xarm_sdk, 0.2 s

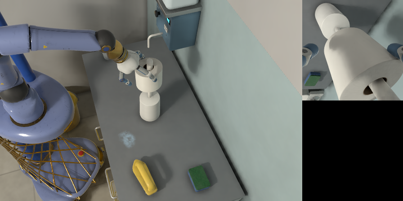R 490 277 323, 33 37 -87, 56 66 49, 111, tips 0 -64 147, 55 32 147, -55 32 146. Camera 831 -326 1161, -25 50 -83, 89 45 0
arm.set_servo_cartesian([489.9, 277.0, 322.6, 150.4, 0.8, 139.3])
arm.set_gripper_position(666)
arm.move_thumb(0.0, -63.6, 146.8)
arm.move_index(55.4, 31.9, 146.6)
arm.move_middle(-54.5, 32.3, 146.4)

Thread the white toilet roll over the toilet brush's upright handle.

arm.set_servo_cartesian([488.6, 277.5, 274.4, 150.3, 0.8, 139.3])
arm.set_gripper_position(579)
arm.move_thumb(0.0, -63.1, 146.7)
arm.move_index(43.7, 30.8, 147.3)
arm.move_middle(-43.5, 30.2, 147.4)
